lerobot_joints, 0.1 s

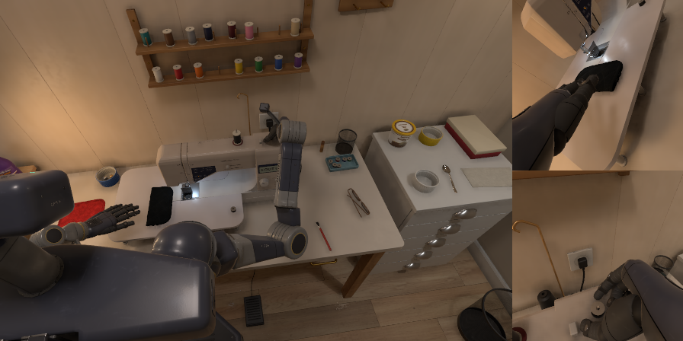R joints 64 61 -34 84 53 -85 39, 557 -455 1054, 34 46 -82, 78 -62 -2, 19, tips 17 22 125, 15 69 125, 6 44 74, -10 40 66, -21 39 59. L joints 34 -11 -25 128 30 -87 -49, 363 123 842, 15 -7 -99, -70 70 -15, 29, tips 56 -104 74, 27 -144 97, 4 -153 101, -18 -145 98, -40 -123 85. Torso joints 543. Base. Camera -173 -343 1749, 64 -5 -77, -12 -99 -4
{"right_j1.pos": 64.5, "right_j2.pos": 61.2, "right_j3.pos": -34.0, "right_j4.pos": 84.3, "right_j5.pos": 53.0, "right_j6.pos": -85.1, "right_j7.pos": 39.2, "right_grip.pos": 20, "right_thumb_x.pos": 17.3, "right_thumb_y.pos": 22.1, "right_thumb_z.pos": 125.1, "right_index_x.pos": 14.8, "right_index_y.pos": 69.0, "right_index_z.pos": 125.3, "right_middle_x.pos": 6.2, "right_middle_y.pos": 43.6, "right_middle_z.pos": 74.3, "right_ring_x.pos": -9.5, "right_ring_y.pos": 40.2, "right_ring_z.pos": 65.9, "right_little_x.pos": -21.4, "right_little_y.pos": 38.9, "right_little_z.pos": 59.1, "left_j1.pos": 34.2, "left_j2.pos": -11.3, "left_j3.pos": -25.3, "left_j4.pos": 128.1, "left_j5.pos": 29.8, "left_j6.pos": -86.7, "left_j7.pos": -49.4, "left_grip.pos": 31, "left_thumb_x.pos": 55.7, "left_thumb_y.pos": -104.0, "left_thumb_z.pos": 74.2, "left_index_x.pos": 26.7, "left_index_y.pos": -143.7, "left_index_z.pos": 97.0, "left_middle_x.pos": 4.4, "left_middle_y.pos": -153.2, "left_middle_z.pos": 101.5, "left_ring_x.pos": -17.5, "left_ring_y.pos": -145.0, "left_ring_z.pos": 97.6, "left_little_x.pos": -39.7, "left_little_y.pos": -122.6, "left_little_z.pos": 85.2, "t1.pos": 543.1, "forward.pos": 0.0, "left.pos": 0.0, "turn_left.pos": 0.0}

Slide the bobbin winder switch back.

{"right_j1.pos": 64.7, "right_j2.pos": 61.2, "right_j3.pos": -33.8, "right_j4.pos": 83.9, "right_j5.pos": 53.1, "right_j6.pos": -84.9, "right_j7.pos": 38.7, "right_grip.pos": 18, "right_thumb_x.pos": 15.1, "right_thumb_y.pos": 23.4, "right_thumb_z.pos": 124.0, "right_index_x.pos": 14.6, "right_index_y.pos": 68.7, "right_index_z.pos": 125.3, "right_middle_x.pos": 6.0, "right_middle_y.pos": 43.9, "right_middle_z.pos": 73.9, "right_ring_x.pos": -9.6, "right_ring_y.pos": 40.2, "right_ring_z.pos": 66.1, "right_little_x.pos": -21.3, "right_little_y.pos": 38.9, "right_little_z.pos": 59.2, "left_j1.pos": 34.1, "left_j2.pos": -11.3, "left_j3.pos": -25.4, "left_j4.pos": 128.1, "left_j5.pos": 29.8, "left_j6.pos": -86.7, "left_j7.pos": -49.3, "left_grip.pos": 30, "left_thumb_x.pos": 55.8, "left_thumb_y.pos": -104.2, "left_thumb_z.pos": 74.3, "left_index_x.pos": 26.9, "left_index_y.pos": -143.2, "left_index_z.pos": 97.6, "left_middle_x.pos": 4.4, "left_middle_y.pos": -153.2, "left_middle_z.pos": 101.4, "left_ring_x.pos": -17.7, "left_ring_y.pos": -144.6, "left_ring_z.pos": 97.9, "left_little_x.pos": -39.7, "left_little_y.pos": -122.5, "left_little_z.pos": 85.3, "t1.pos": 543.1, "forward.pos": 0.0, "left.pos": 0.0, "turn_left.pos": 0.0}
